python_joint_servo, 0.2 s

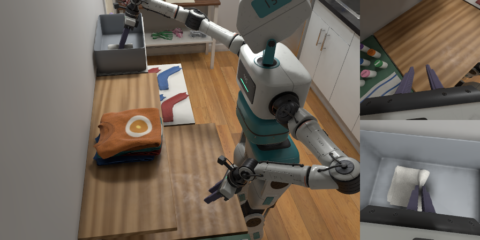R joints 109 45 -88 34 -86 88 -9, 644 -503 1161, 39 9 -92, -2 -99 -10, 10. L joints 42 101 -69 138 70 -37 10, 350 309 912, 41 -28 -87, -58 -82 -1, 40. Torso joints 401. Base. Camera 602 1070 2006, -13 -74 -66, -99 17 0
right.servo_j([1.894, 0.787, -1.528, 0.585, -1.503, 1.536, -0.151])
right.gripper.move(0.010)
left.servo_j([0.738, 1.766, -1.210, 2.408, 1.214, -0.640, 0.176])
left.gripper.move(0.040)
torso.move(0.401)
base.move(0.000, 0.000, 0.000)

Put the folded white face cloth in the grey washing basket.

right.servo_j([1.892, 0.784, -1.528, 0.577, -1.503, 1.535, -0.157])
right.gripper.move(0.006)
left.servo_j([0.739, 1.765, -1.209, 2.408, 1.214, -0.641, 0.176])
